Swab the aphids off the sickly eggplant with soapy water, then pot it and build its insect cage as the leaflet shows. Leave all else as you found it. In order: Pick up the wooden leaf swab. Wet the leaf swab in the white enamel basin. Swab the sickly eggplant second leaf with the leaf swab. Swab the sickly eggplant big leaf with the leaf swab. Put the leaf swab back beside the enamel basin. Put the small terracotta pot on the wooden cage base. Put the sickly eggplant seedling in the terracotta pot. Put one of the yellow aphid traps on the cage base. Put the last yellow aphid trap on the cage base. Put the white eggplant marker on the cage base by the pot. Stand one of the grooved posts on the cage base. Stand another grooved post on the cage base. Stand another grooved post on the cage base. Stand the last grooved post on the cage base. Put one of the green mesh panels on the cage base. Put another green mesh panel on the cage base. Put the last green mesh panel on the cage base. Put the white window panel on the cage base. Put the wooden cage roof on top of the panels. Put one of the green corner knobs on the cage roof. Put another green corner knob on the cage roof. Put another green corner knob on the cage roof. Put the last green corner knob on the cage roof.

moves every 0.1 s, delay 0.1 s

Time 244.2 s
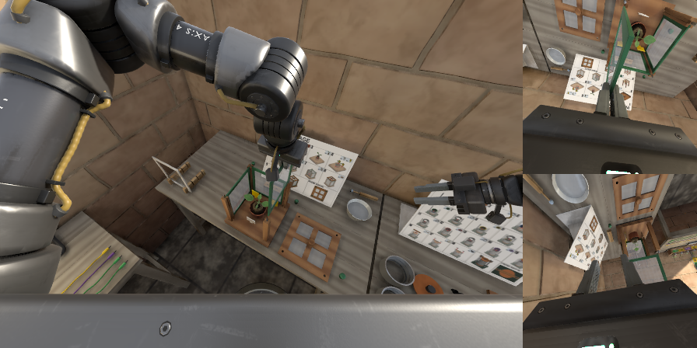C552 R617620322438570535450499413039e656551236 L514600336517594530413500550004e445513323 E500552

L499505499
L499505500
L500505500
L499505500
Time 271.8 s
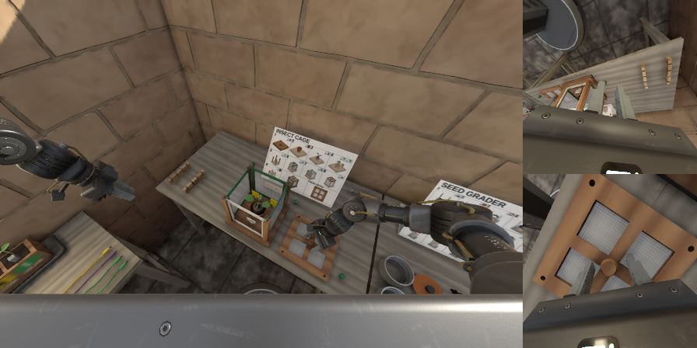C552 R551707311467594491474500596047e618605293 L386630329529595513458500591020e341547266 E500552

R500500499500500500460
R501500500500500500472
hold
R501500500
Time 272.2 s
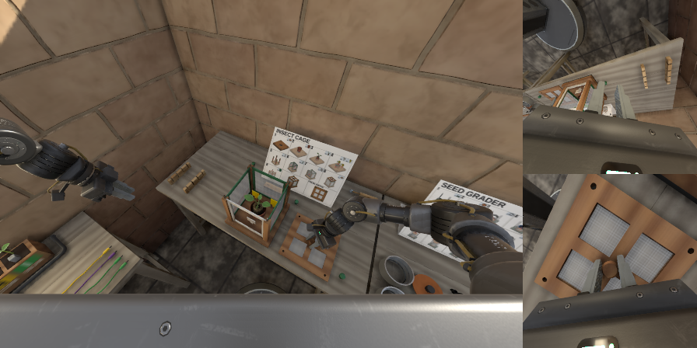C552 R551706311467594491474500596027e618605293 L386630329529595513458500591020e342547267 E500552

R501493500
R501482500e507488504
R500469500
R500461500
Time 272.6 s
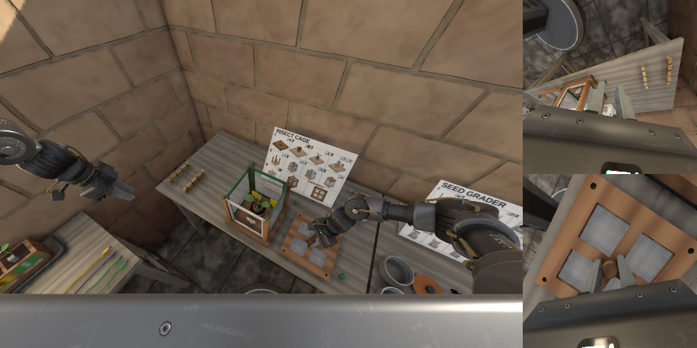C552 R551698311467594491474500597027e621601294 L386630329529595513458500591020e341547266 E500552

R500452501
R501444502
R500441502
R500442501
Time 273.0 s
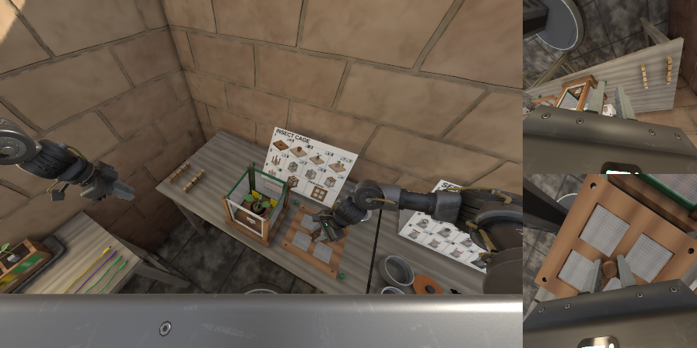C552 R552678312467594492474500597027e627590295 L386630329529595513458500591020e341547266 E500552

R500443500e509467509
R500442501e508465509
R499443504e505465510
R496445507
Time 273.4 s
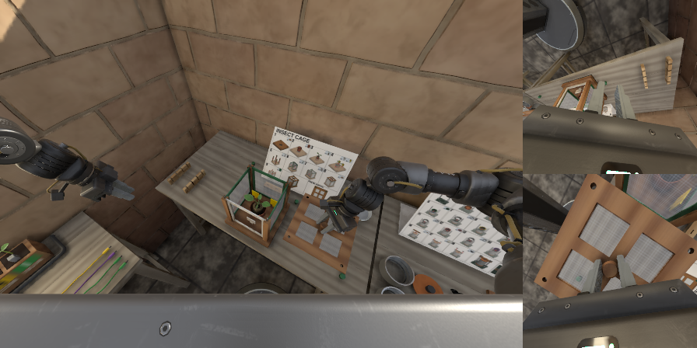C552 R552655313467594492474499597027e630576298 L386629329529595513458500591020e341547266 E500552

R490448512
R481450518e485466524
R467459520e472467533
R457471521e461476537
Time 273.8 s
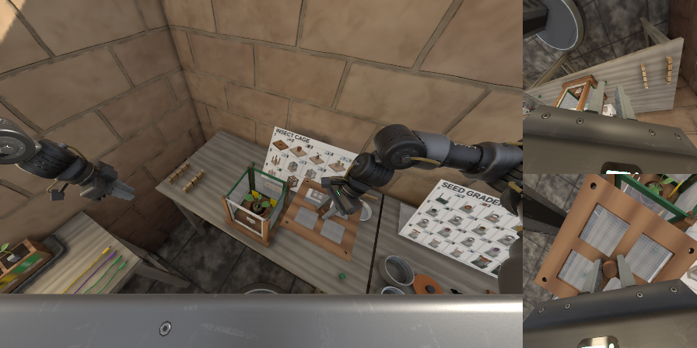C552 R544635319467594491474500597027e624563308 L386629329529595513458500591020e341547267 E500552

R449484524e453490537 L499500500
R448494527e451497533
R448499529e450499529
R449501529
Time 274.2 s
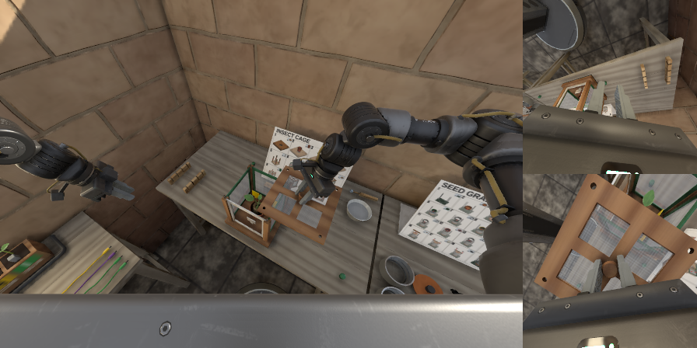C552 R524631329467594490473501596027e605560321 L386630329529595513458500591020e342547266 E500552

R450502528
R450504528
R452508528
R456513526
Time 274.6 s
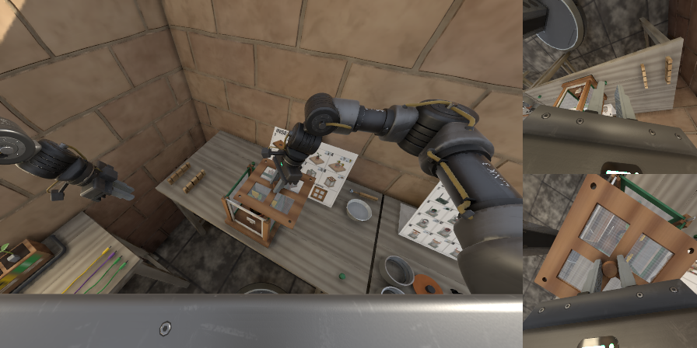C552 R501634342467594490473501596027e583561329 L386629329529595513458500591020e342547266 E500552

R466517520
R476519513
R488516507
R496511502
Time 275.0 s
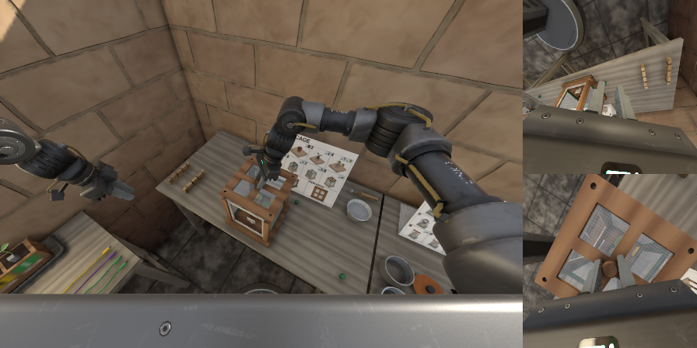C552 R492641347467594491474500596027e570565331 L386630329529595513458500591020e342547266 E500552

R501505500
hold
hold
hold
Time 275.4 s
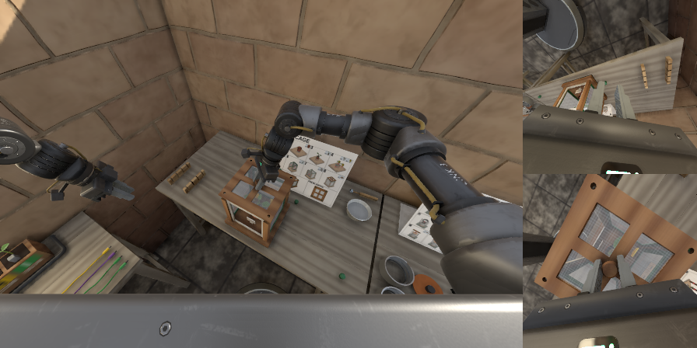C552 R492641347467594491474500596027e570566331 L386629329529595513458500591020e341547266 E500552

R500500500
R499500500
R498501499
R498502498
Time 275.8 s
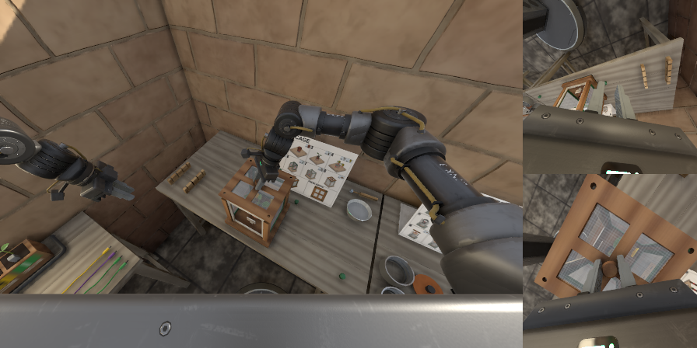C552 R491642347467594491474500596027e570566331 L386629329529595513458500591020e341547266 E500552

R498502498
R499501499
R500501499
R500502499
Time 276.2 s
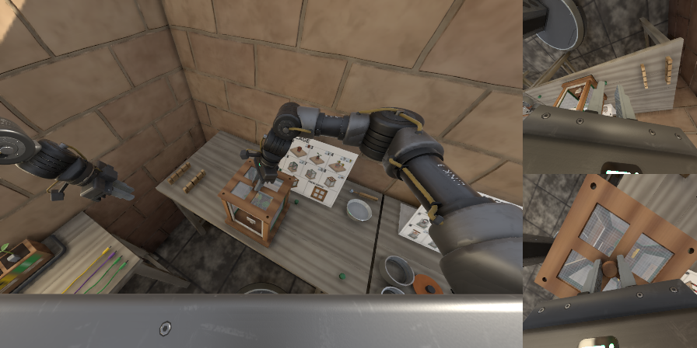C552 R491643347467594491474500596027e570566331 L386629329529595513458500591020e341547266 E500552

R500503499
R500503500
R500503501
R500503500
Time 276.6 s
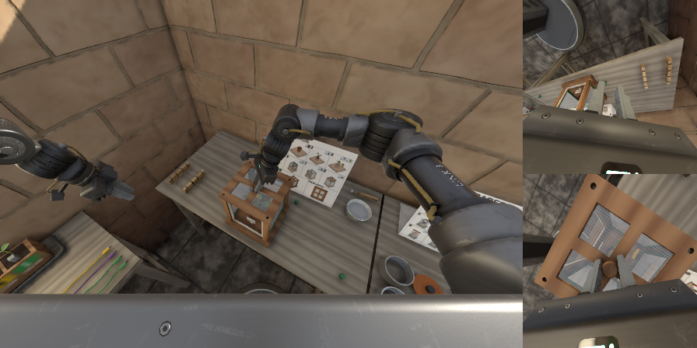C552 R491644347467594491474500596027e569567331 L386629329529595513458500591020e341547266 E500552

R500504499
R501504499
R501504500
R501505501
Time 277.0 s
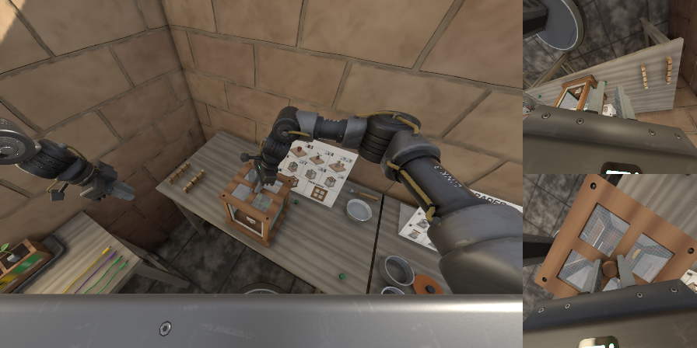C552 R491646347467594491474500596027e569569330 L386629329529595513458500591020e341547266 E500552

R500506501
R500505500
R499504499
R500503499
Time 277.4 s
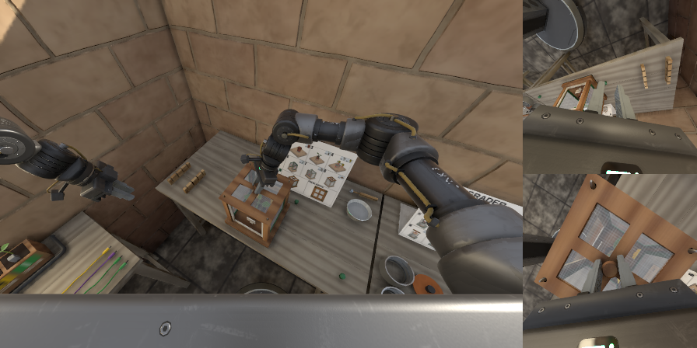C552 R491648347467594491474500596027e569570330 L386629329529595513458500591020e341547266 E500552

hold
hold
hold
R500500500
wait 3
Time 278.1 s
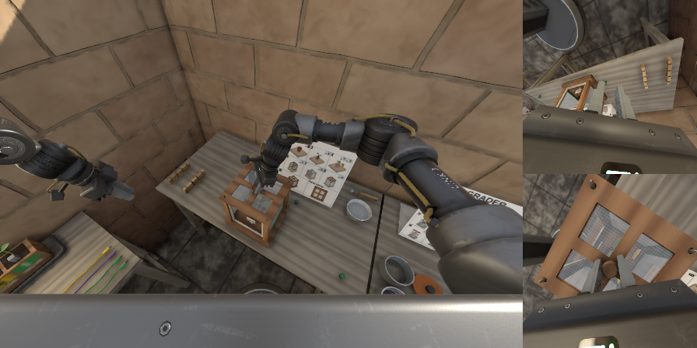C552 R491648347467594491474500596027e569570330 L386629329529595513458500591020e341547266 E500552

R500500500500500500519
hold
hold
hold
hold
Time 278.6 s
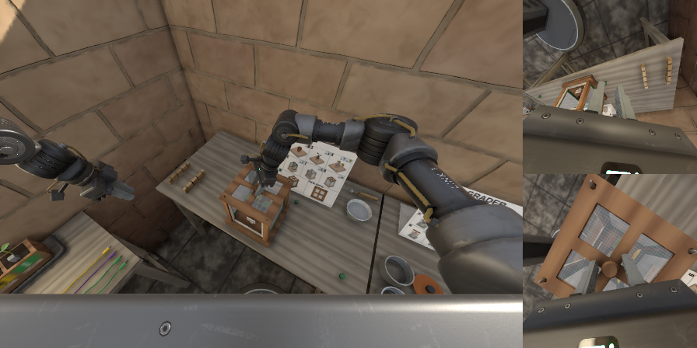C552 R491648347467594491474500596046e569570330 L386629329529595513458500591020e341547266 E500552

hold
R501499500
R503493500
R506483500
R508473501
R510466502
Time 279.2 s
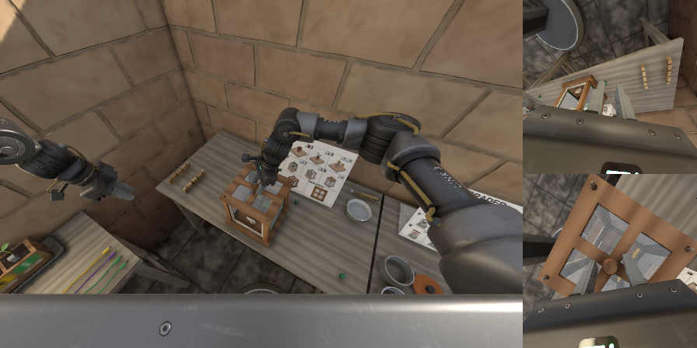C552 R492644347467594491474500596046e571566331 L386629329529595513458500591020e341547266 E500552

R519468505500501500500e518474501
R531474509500502500500e528472498
R543487512500504500500e538482493
R550500512500505500500e541494491
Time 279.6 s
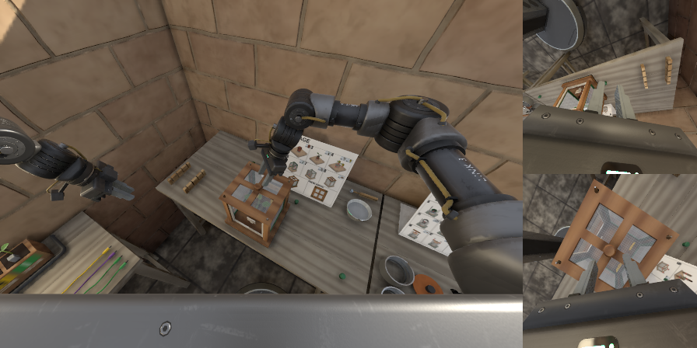C552 R504632350467594493477499597046e582557330 L387630329529595513458500591020e342547266 E500552

R552514512499506501500
R550521514499506501500
R545529515500506501500
R540535515500506500500
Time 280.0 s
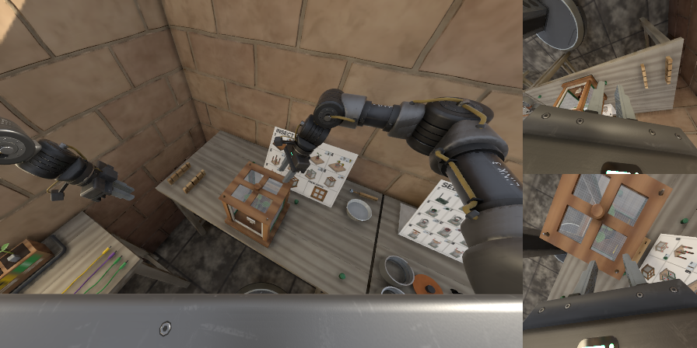C552 R524639356465593495485500599046e597561325 L386629329529595513458500591020e341547266 E500552

R535540513500506500500
R528541511500506501500
R524546508500506501500
R522549506500506501500
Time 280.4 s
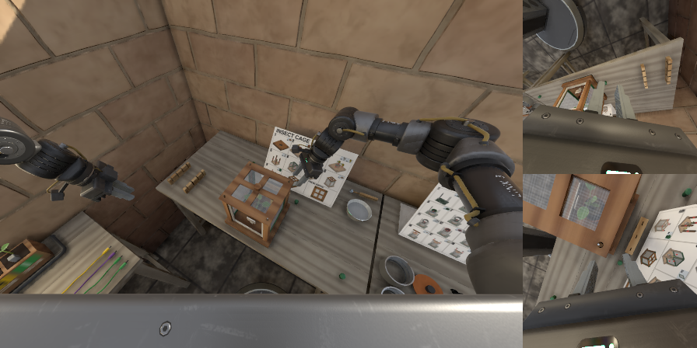C552 R536654360464593497492500600046e602571321 L386629329529595513458500591020e341547266 E500552

R520551505500505500500
R518551506501504500500
R513551507501503500500e488526497
R509550507
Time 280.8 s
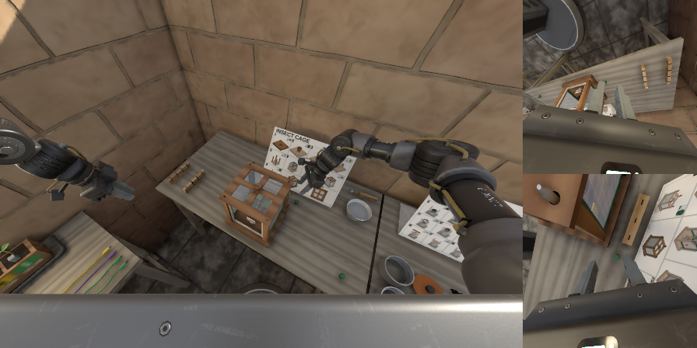C552 R544675363463593499499501600046e600583319 L386629329529595513458500591020e341547266 E500552

R504543505
R502534503
R500522501
R498513500
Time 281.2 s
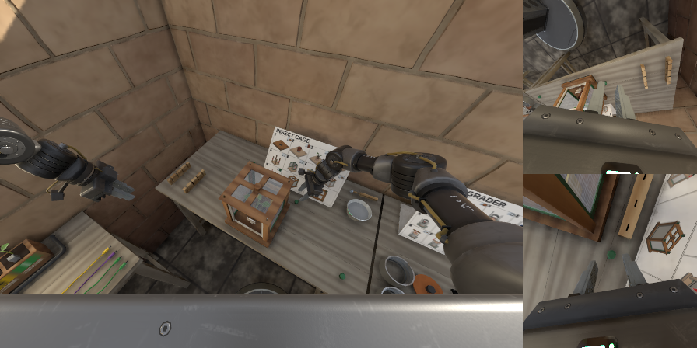C552 R546692364463593499499500600046e592591318 L386629329529595513458500591020e341547266 E500552

R498505500
hold
hold
hold
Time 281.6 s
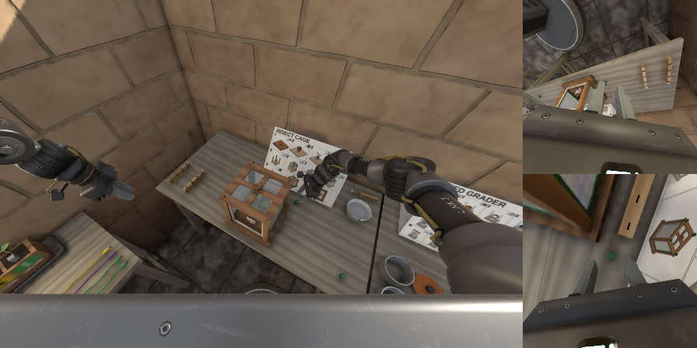C552 R545694364463593500500500600046e591592318 L386629329529595513458500591020e341547266 E500552

R499507500500500501500
R498515500
R496522499
R495522500
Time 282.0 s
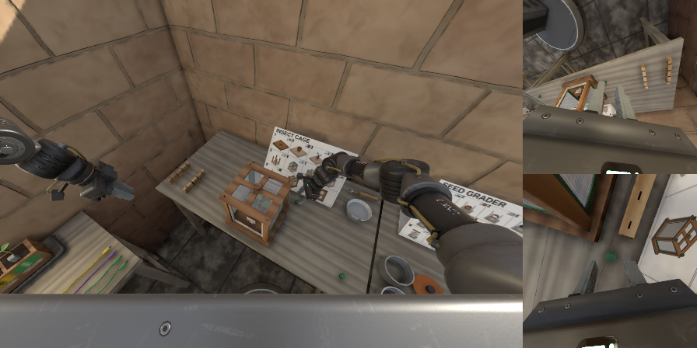C552 R544699364462593500500500600046e587596318 L386629329529595513458500591020e341547266 E500552

R495521499
R496518499
R496513500
R498508501
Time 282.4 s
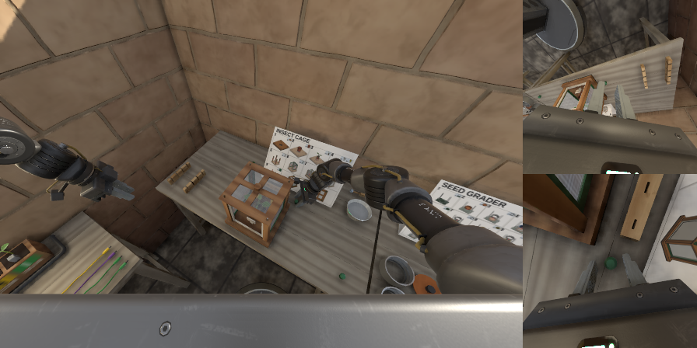C552 R542706364462593500499500600046e579601317 L386629329529595513458500591020e341547266 E500552

hold
hold
R500500500
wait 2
R500500500500500500463
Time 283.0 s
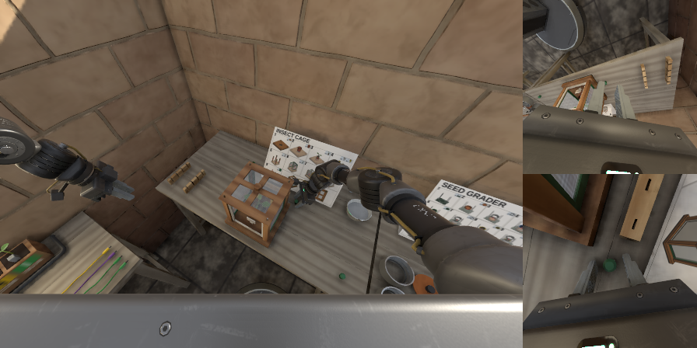C552 R542707364462593500500500600046e578602317 L386629329529595513458500591020e341547266 E500552

hold
hold
hold
hold
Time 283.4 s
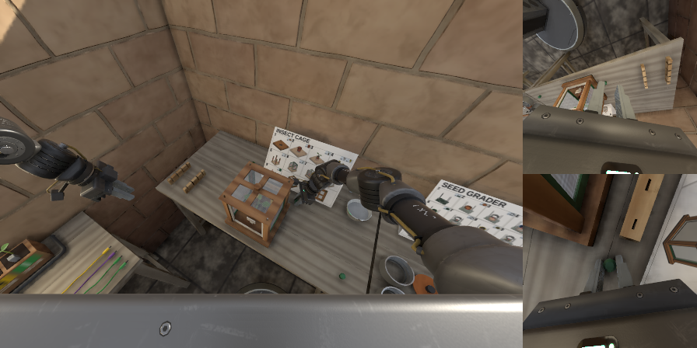C552 R542707364462593500500500600021e578602317 L386629329529595513458500591020e341547266 E500552

hold
R500495499
R500486499
R501476500
R501468501
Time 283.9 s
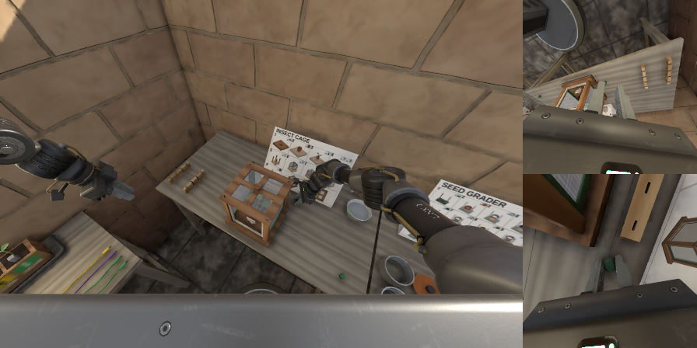C552 R542702364463593500500500600021e584598317 L386629329529595513458500591020e341547266 E500552

R500461500
R499453500
R497447499
R496445497
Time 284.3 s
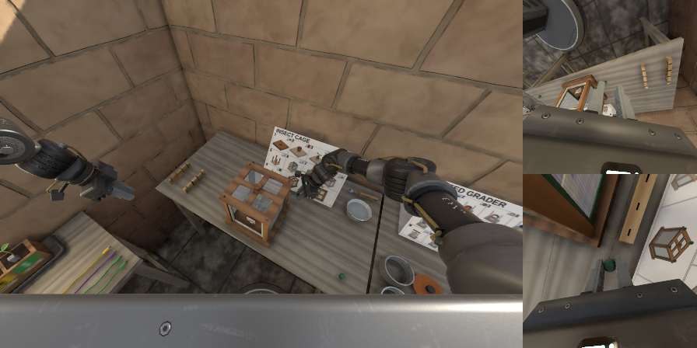C552 R542687364463593500500499600021e596588318 L386629329529595513458500591020e341547266 E500552

R495446496
R495446499
R493445500e510468505
R491446497e509467504
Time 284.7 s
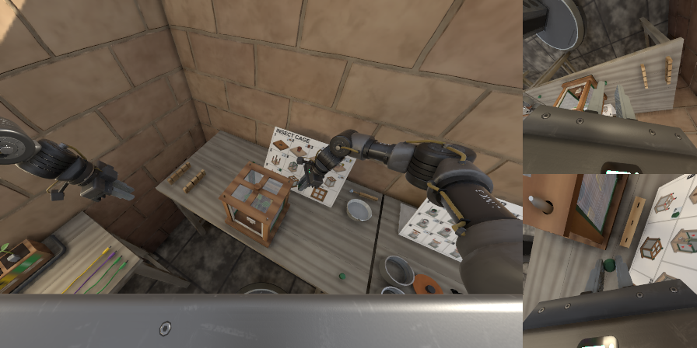C552 R540664364462593501500499600021e603576320 L386629329529595513458500591020e341547266 E500552

R488447493
R486448491
R480455489
R472466486
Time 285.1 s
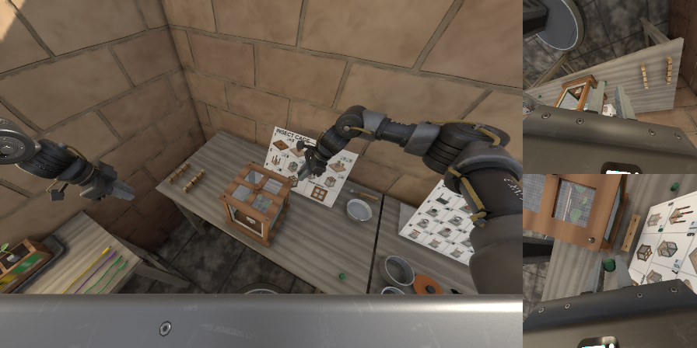C552 R535643361462593501500499600021e605565321 L386629329529595513458500591020e341547266 E500552

R471484486
R478503491
R489515495
R497514498
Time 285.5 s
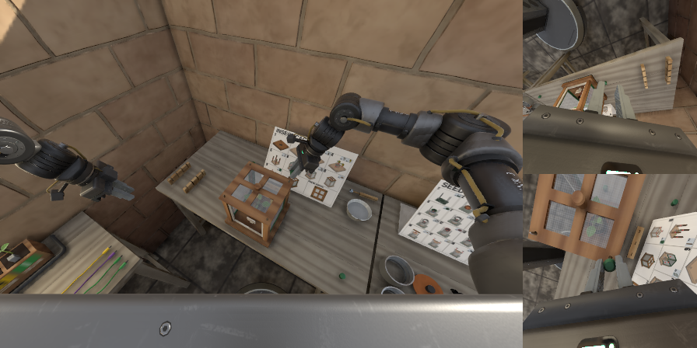C552 R525638356463593500500500600021e601565323 L387629329529595513458500591020e342547266 E500552

R500508500
R501504500
hold
hold
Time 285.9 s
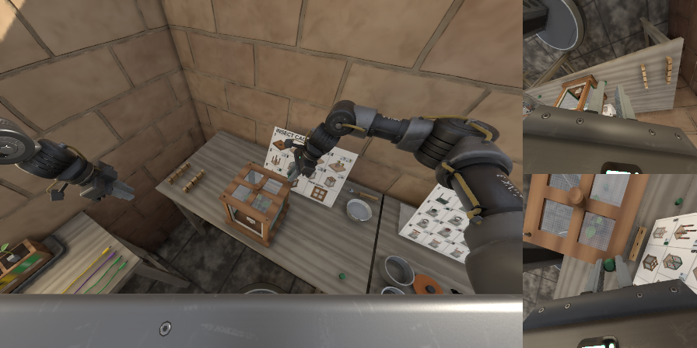C552 R524641356462593500500500600021e600567323 L386629329529595513458500591020e341547266 E500552

hold
hold
hold
hold
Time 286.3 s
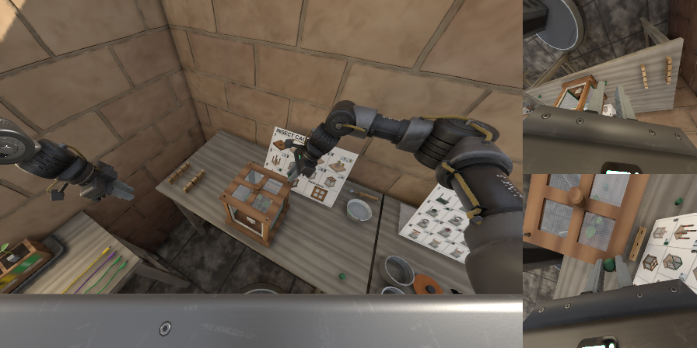C552 R525641356462593500500500600021e600567323 L386629329529595513458500591020e341547266 E500552

R499502499
R499504499
R499506500
R500505500
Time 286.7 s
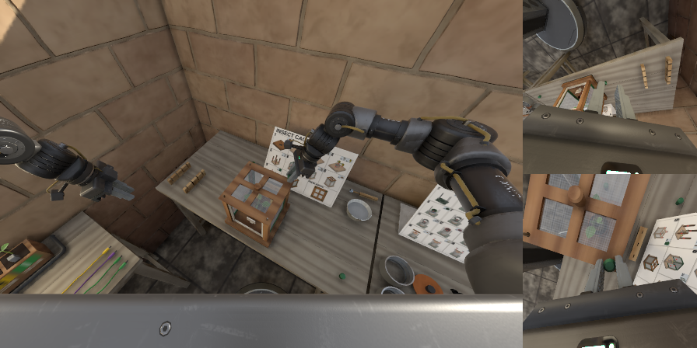C552 R524643356462593500500500600021e600568323 L386629329529595513458500591020e341547266 E500552

R500504499
R500503499
R500503500
R500503500
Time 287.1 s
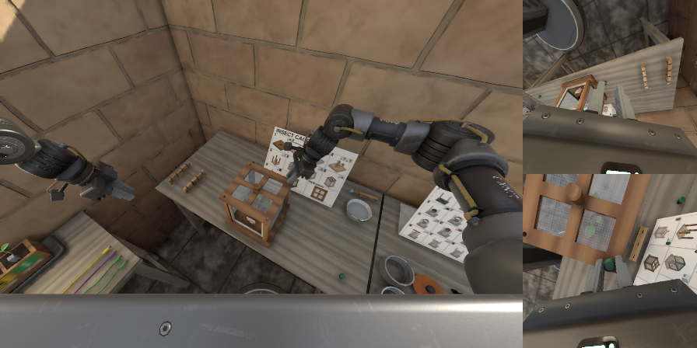C552 R524645356462593500500500600021e600568323 L386629329529595513458500591020e341547266 E500552

R500503500
R500503500
R500503500
R500504500
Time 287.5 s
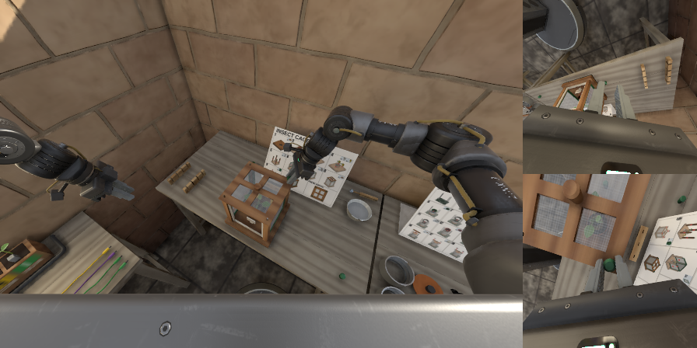C552 R524646356462593500500500600021e600569323 L386629329529595513458500591020e341547266 E500552

R500504499
R500504499
R500504500
R500504500
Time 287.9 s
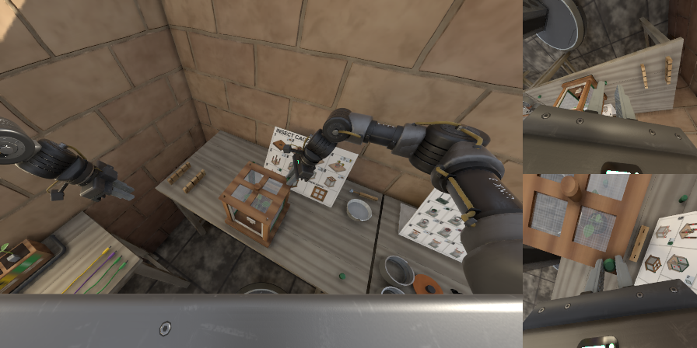C552 R524647356462593500500500600021e600570322 L386629329529595513458500591020e341547266 E500552

hold
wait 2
R500500501
hold
hold
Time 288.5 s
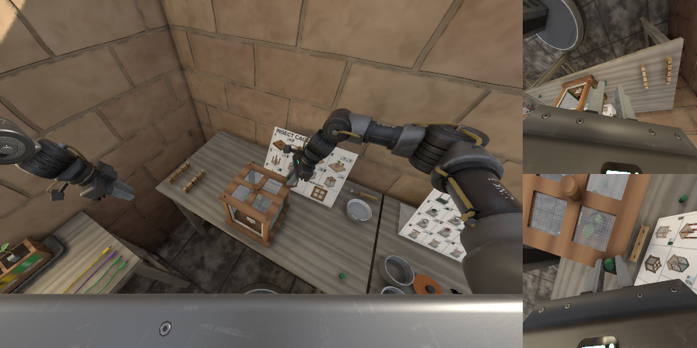C552 R524647356462593500500500600021e599570323 L386629329529595513458500591020e341547266 E500552

hold
R500500500500500500517
hold
hold
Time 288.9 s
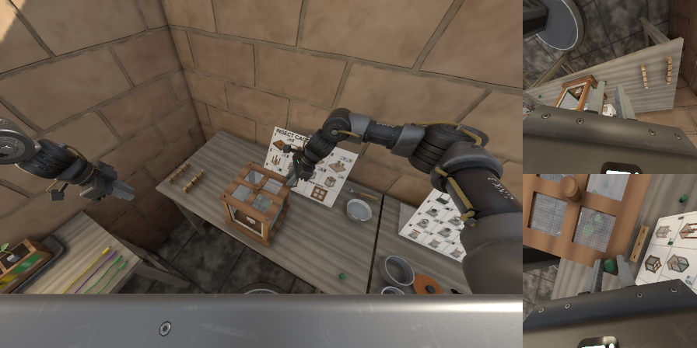C552 R524647356462593500499500600038e599570323 L386629329529595513458500591020e341547266 E500552

hold
hold
R503494499
R505487498
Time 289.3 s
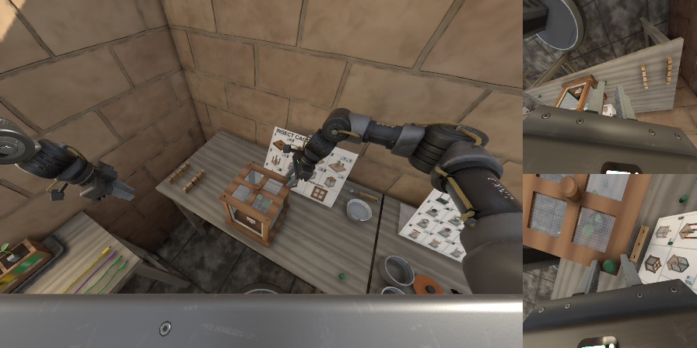C552 R524647356462593500500500600038e600570322 L386629329529595513458500591020e341547266 E500552

R508476498
R510469498
R517476487500497500500
R525490472500494499500
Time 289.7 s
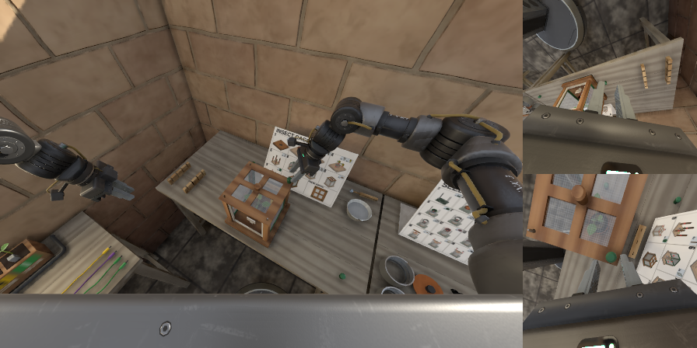C552 R529636354462593500498500600038e605564321 L386629329529595513458500591020e341547266 E500552

R532506461500489498500
R533516458501485498500
R531523459500483498500
R528526461500483498500e521508483
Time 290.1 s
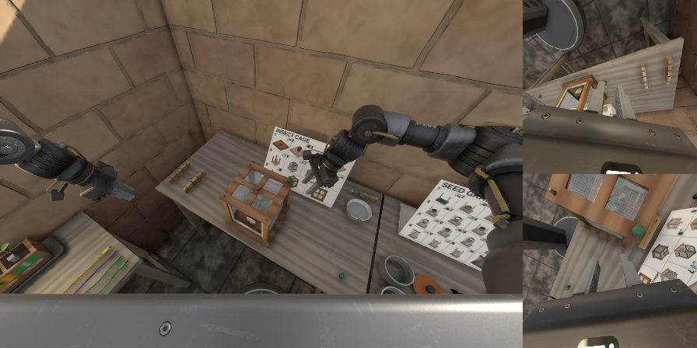C552 R543643336466594493477499597038e617566313 L386629329529595513458500591020e341547266 E500552

R526528462500483498500
R524531461500483498500
R526532460499483499500
R530533459499483499500
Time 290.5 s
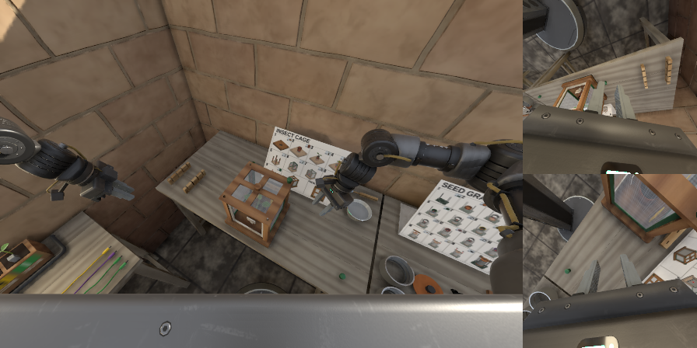C552 R552654322470594486456500590038e625571305 L386629329529595513458500591020e342547266 E500552

R532532459500483500500
R531532459499483500500
R529531460499483500500
R528531461499483500500
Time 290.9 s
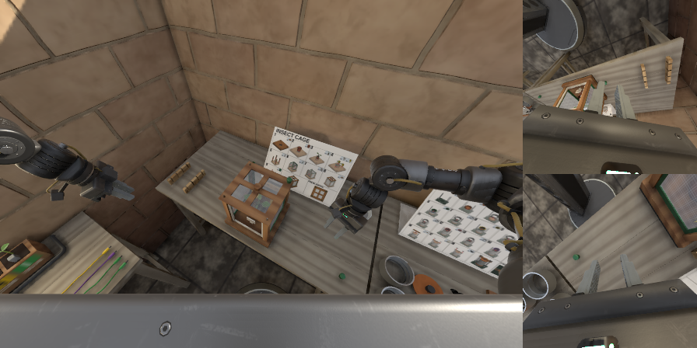C552 R566669303475594477434501575038e632577296 L386629329529595513458500591020e341547266 E500552

R527532462499483501500e512509481
R527532462498483501500
R526534463498484502500
R523535466499486502500
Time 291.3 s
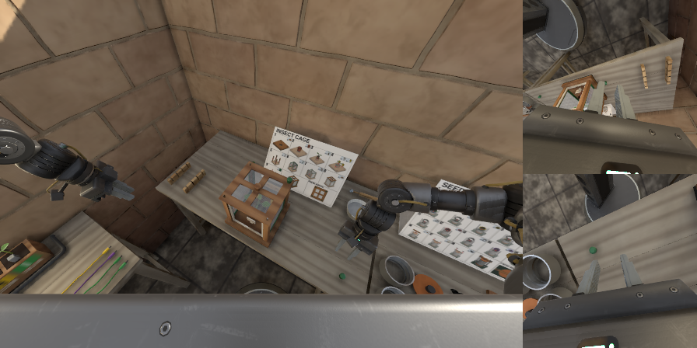C552 R576681289479593471419501559038e636582288 L386629329529595513458500591020e341547266 E500552

R517532472499489501500
R510527479500494500500
R504519488500497500500
R501512494
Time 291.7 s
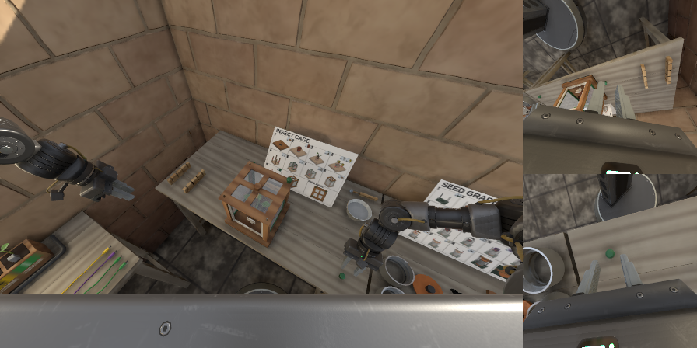C552 R580692280482593468413500550038e636588284 L386629329529595513458500591020e341547266 E500552

R500506498
hold
R500501500
hold
hold
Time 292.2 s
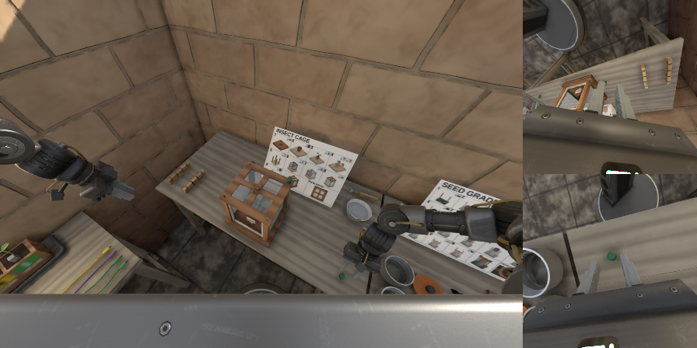C552 R580694280482593468413500550038e636589284 L386629329529595513458500591020e341547266 E500552

R498507499500500500508
R496515499
R496521497
R497522496
